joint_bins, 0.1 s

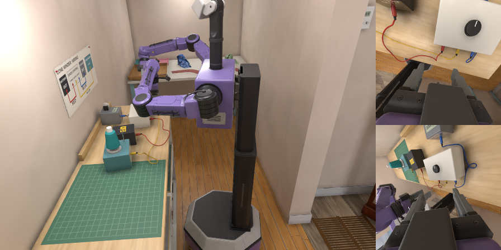R joints 128 53 40 76 12 -100 22, 533 -288 221, -15 69 -71, 15 -69 -71, 70. L joints 82 -2 104 84 -52 -130 150, 416 -118 157, 0 -1 -100, 31 -95 0, 70. Torso joints 757. Base. Camera -46 1185 770, 18 -85 -50, -98 -18 -5

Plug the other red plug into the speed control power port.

done
